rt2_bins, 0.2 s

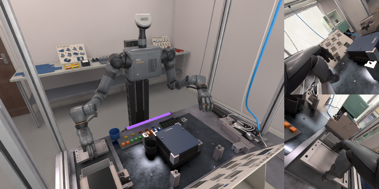R 484 -503 46, 0 0 -100, 100 9 0, 86, tips 16 -4 124, 28 99 124, 6 99 125, -13 41 60. L 550 204 163, 42 -20 -88, -81 35 -47, 55, tips 17 -11 124, 27 -82 125, 6 -83 125, -16 -84 121. Base. Camera 1126 -445 692, -82 33 -47, 38 92 -3

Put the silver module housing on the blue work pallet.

0 129 131 163 128 128 128 65 128 128 128 128 128 128 128 128 128 128 129 127 128 128 128 128 128 128 108 128 128 128 128 128 128 128 128 128 128 128 128 128 128 128
